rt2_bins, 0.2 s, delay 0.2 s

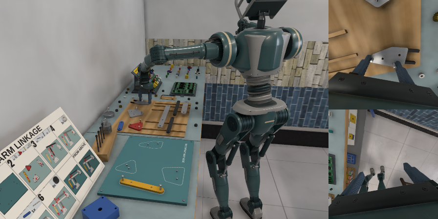R 537 -266 241, 0 0 -100, 0 -100 0, 110. L 375 542 27, 0 0 -100, 84 53 0, 68. Base. Camera -1075 934 652, 85 -31 -42, -34 -94 -1

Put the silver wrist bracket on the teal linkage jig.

0 128 128 128 128 128 128 0 128 128 143 128 128 128 114 128 128 128
